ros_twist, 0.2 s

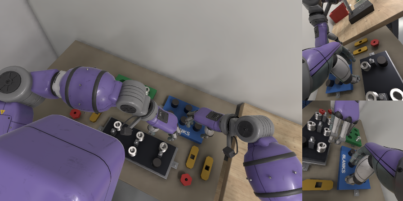R 552 -179 96, -1 1 -100, 38 93 0, 45, tips 15 17 124, 24 77 125, 6 77 125, -10 40 66. L 476 -71 109, 0 0 -100, -26 97 0, 44, tips 15 -17 124, 24 -76 126, 6 -77 125, -10 -40 66. Camera 262 -84 709, 46 15 -87, 42 -91 7

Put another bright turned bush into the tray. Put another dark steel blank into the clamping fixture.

right_twist: {linear: {x: 0.150, y: -0.034, z: -0.086}, angular: {x: -0.03, y: 0.00, z: -0.24}}
right_gripper: {position: 0.045}
right_thumb: {thumb_x: 0.000, thumb_y: 0.000, thumb_z: 0.000}
right_index: {index_x: 0.000, index_y: 0.000, index_z: 0.000}
right_middle: {middle_x: 0.000, middle_y: 0.000, middle_z: 0.000}
right_ring: {ring_x: 0.000, ring_y: 0.000, ring_z: 0.000}
left_twist: {linear: {x: -0.078, y: -0.081, z: -0.089}, angular: {x: 0.01, y: -0.02, z: -0.23}}
left_gripper: {position: 0.044}
left_thumb: {thumb_x: 0.000, thumb_y: 0.000, thumb_z: 0.000}
left_index: {index_x: 0.000, index_y: 0.000, index_z: 0.000}
left_middle: {middle_x: 0.000, middle_y: 0.000, middle_z: 0.000}
left_ring: {ring_x: 0.000, ring_y: 0.000, ring_z: 0.000}
